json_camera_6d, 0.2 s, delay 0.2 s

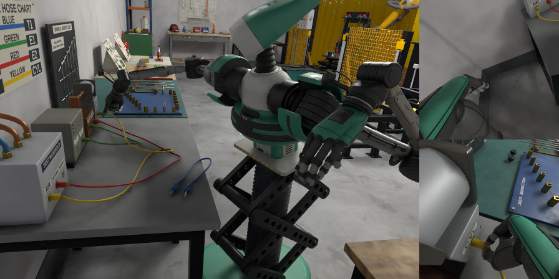R -506 -124 1485, -47 88 4, -17 -14 97, 0, tips 14 38 123, 17 54 125, 6 45 63, -10 42 56, -22 42 51. L 230 62 647, -5 93 38, 85 -16 51, 96, tips 15 12 123, 21 -106 124, 4 -106 125, -13 -107 122, -28 -104 102. Base. Camera 520, 5 -93 -38
{"right": {"position": [-0.506, -0.124, 1.485], "rotation": [-0.864, -0.453, -0.221, -0.174, -0.143, 0.974], "gripper": 0.000, "thumb": [0.014, 0.038, 0.123], "index": [0.017, 0.054, 0.125], "middle": [0.006, 0.045, 0.063], "ring": [-0.010, 0.042, 0.056], "little": [-0.022, 0.042, 0.051]}, "left": {"position": [0.230, 0.062, 0.647], "rotation": [-0.529, -0.344, 0.776, 0.847, -0.159, 0.507], "gripper": 0.096, "thumb": [0.015, 0.012, 0.123], "index": [0.021, -0.106, 0.124], "middle": [0.004, -0.106, 0.125], "ring": [-0.013, -0.107, 0.122], "little": [-0.028, -0.104, 0.102]}, "base": [0.000, 0.000, 0.000]}

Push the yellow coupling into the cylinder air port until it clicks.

{"right": {"position": [-0.508, -0.124, 1.484], "rotation": [-0.864, -0.452, -0.220, -0.173, -0.143, 0.974], "gripper": 0.000, "thumb": [0.018, 0.063, 0.112], "index": [0.021, 0.029, 0.112], "middle": [0.006, 0.045, 0.063], "ring": [-0.011, 0.042, 0.056], "little": [-0.021, 0.041, 0.051]}, "left": {"position": [0.232, 0.062, 0.647], "rotation": [-0.528, -0.345, 0.776, 0.847, -0.157, 0.507], "gripper": 0.096, "thumb": [0.015, 0.012, 0.123], "index": [0.021, -0.106, 0.124], "middle": [0.004, -0.106, 0.125], "ring": [-0.013, -0.107, 0.122], "little": [-0.028, -0.104, 0.102]}, "base": [0.000, 0.000, -0.001]}
